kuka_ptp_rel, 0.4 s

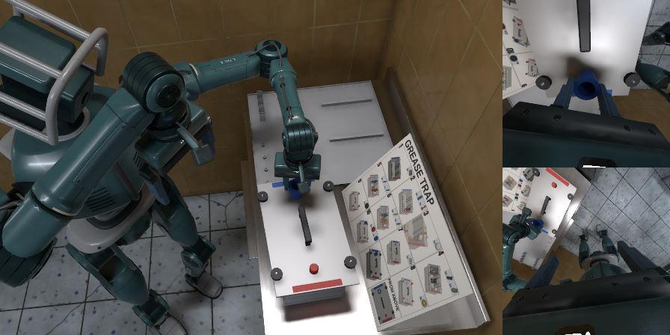R joints 133 3 -79 67 -52 115 -103, 351 28 562, 0 0 -100, 0 -100 0, 110. L joints 68 66 -67 115 83 -96 -14, 402 303 191, -1 1 -100, -87 -49 0, 43. Torso joints 493. Base. Camera 706 -197 1144, -38 42 -83, 80 59 -7

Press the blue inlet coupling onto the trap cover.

R: PTP_REL {A1 -0.05, A2 -0.18, A3 -0.07, A4 -0.36, A5 -0.10, A6 0.07, A7 -0.21}
L: PTP_REL {A1 -1.47, A2 -0.06, A3 -0.70, A4 -0.28, A5 -1.52, A6 1.78, A7 -0.22}
L: GRIP(32.6)
